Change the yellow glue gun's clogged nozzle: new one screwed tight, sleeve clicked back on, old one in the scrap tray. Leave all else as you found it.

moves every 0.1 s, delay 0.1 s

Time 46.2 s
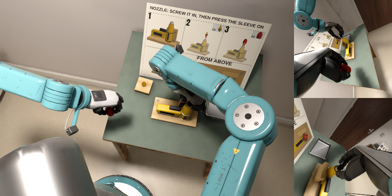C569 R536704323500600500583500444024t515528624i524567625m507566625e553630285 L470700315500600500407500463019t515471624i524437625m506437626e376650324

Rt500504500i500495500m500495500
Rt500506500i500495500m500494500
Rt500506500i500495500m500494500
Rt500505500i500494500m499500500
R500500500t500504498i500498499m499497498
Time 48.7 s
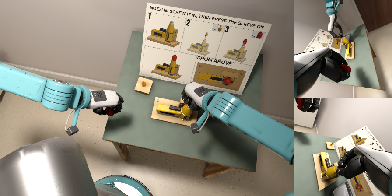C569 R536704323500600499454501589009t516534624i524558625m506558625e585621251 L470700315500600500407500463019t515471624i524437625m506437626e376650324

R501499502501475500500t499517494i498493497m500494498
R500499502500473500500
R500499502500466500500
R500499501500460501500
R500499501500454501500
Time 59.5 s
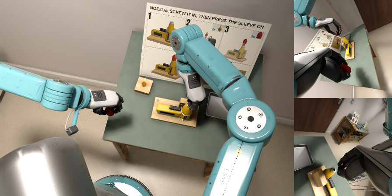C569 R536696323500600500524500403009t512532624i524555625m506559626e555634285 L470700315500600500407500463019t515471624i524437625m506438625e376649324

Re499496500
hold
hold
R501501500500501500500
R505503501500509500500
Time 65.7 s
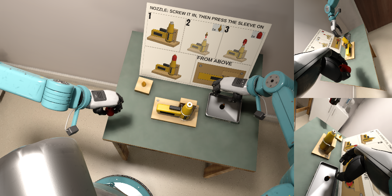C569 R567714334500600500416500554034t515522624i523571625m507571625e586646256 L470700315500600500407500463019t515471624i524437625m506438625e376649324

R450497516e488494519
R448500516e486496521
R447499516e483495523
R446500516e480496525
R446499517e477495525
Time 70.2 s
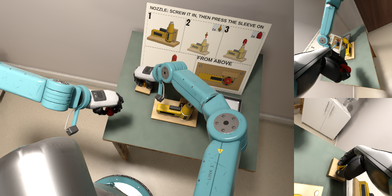C569 R497736354500600500416500554013t515531624i524558625m507561625e549657286 L470700315500600500407500463019t515472624i523437626m507437625e376649324

R500494500
R500489500t501510497m499495498
R500485501t501509498e502486501
R499481501
R499479500
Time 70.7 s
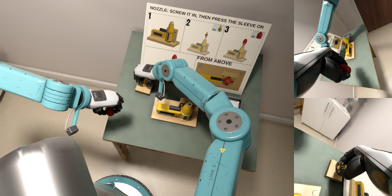C569 R497731354500600500416500554010t515533623i524557624m506559624e550654286 L470700315500600500407500463019t515472624i523437626m507437625e376649324

R500483499
R501490500
hold
hold
hold
R500491500500496500500
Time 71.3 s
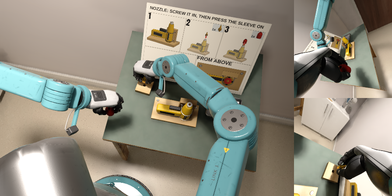C569 R497725354500600500416500554010t515533624i524557624m506559624e552649286 L470700315500600500407500463019t515472624i523437626m507437625e376649324

R502483499500490500500
R509478493500478500500
R517479485499467500500e503504499
R524481480499458500500t500510497e498504501
R526483478499454500500t500512496i498494498m500494497e491502504
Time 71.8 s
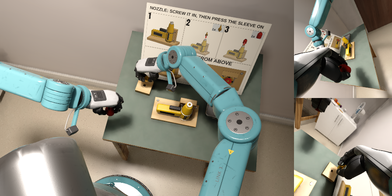C569 R501717351500600500404500528010t515533624i524557624m506559624e553649285 L470700315500600500407500463019t515472624i523437626m507437625e376649324

R527484477499452501500t501514495m500493497e484500507
R527483477499452500500t501515495i498493498e480496509
R528483477500452500500e481493509
R528482478500452499500
R528482478499452499500
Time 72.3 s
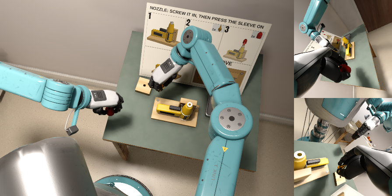C569 R515709340499600501415500448009t515534623i523557625m506559624e547648288 L470700315500600500407500463019t515472624i523437626m507437625e376649324

R527483478499452499500
R526483477499452499500e507482498
R527484477500452499500e515477495
R527484477500454499500e521478491
R524487480499459499500e520479488
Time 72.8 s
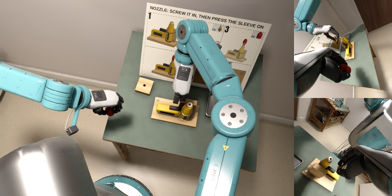C569 R529700328499600501483501401009t515534623i523557625m506559624e549641288 L470700315500600500407500463019t515472624i523437626m507437625e376650324

R516500487499473499500e511486493
R507511495499488499500e502496498
R502512499t500511497i499494498
R500506500t500508497i499495498m500495498
hold
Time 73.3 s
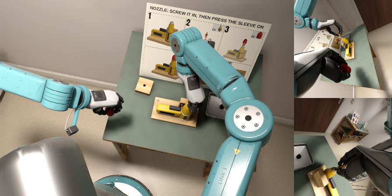C569 R536700323500600500524500403009t515534623i523557625m506559624e554635285 L470700315500600500407500463019t515472624i523437626m507437625e376649324

Rt500509497
hold
hold
R500505499
R501509499501501500500
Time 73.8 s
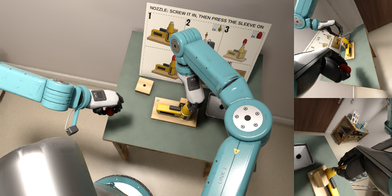C569 R536701323500600500524500403010t515533623i523557625m506559624e554636285 L470700315500600500407500463019t515472624i523437626m507437625e376649324

R501507500501508500500
R501503501500516500500
R500501501500521500500
R500501500500522500500
R500500499500521500500e507501496
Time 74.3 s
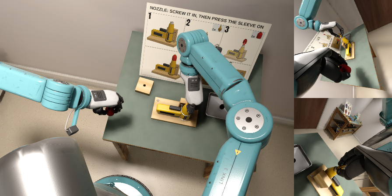C569 R536703323501600500501500400010t515533623i523557625m506559624e555639285 L470700315500600500407500463019t515472624i523437626m507437625e376649324

R500500498500521501500
R499499498500521500500i499496499
R499499498500521500500
R498500499500521500500t501512497m500495498
R498500499500521501500t501514495i499495498m500494497e511499493
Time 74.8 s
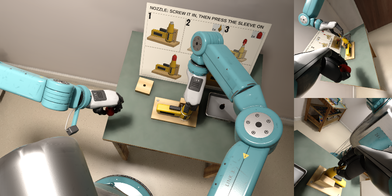C569 R536703322501600500460500408010t514532624i523557625m506558624e561640282 L470700315500600500407500463019t515472624i523437626m507437625e376649324

R498499499500521501500t501516495i499494498m500493497
R498499500500521500500m500494497
R498500500500521500500
R498500501500521500500
R499499501500521501500
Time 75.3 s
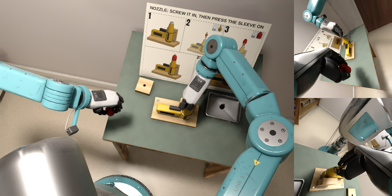C569 R536703322501600500429500430010t514532624i524556625m506558624e567640277 L470700315500600500407500463019t515472624i523437626m507437625e376649324

R500500501500521501500e514497487
R500500501501521500500
R501500500501521500500
R501500499500521500500
R501500499500521500500t501510497i499496498m500495498
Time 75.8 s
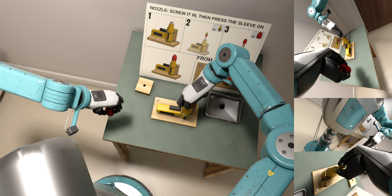C569 R536703322500600500409500458010t514533623i524557625m506559624e574639271 L470700315500600500407500463019t515472624i523437626m507437625e376649324

R500500498500521500500e514495484
R500500498500521500500t502511497i499495498m500494498
R499500498500521500500t502513496m500493497
R498500498500521500500t503515495i498494498m500492497
R497500499500521500500t503516495
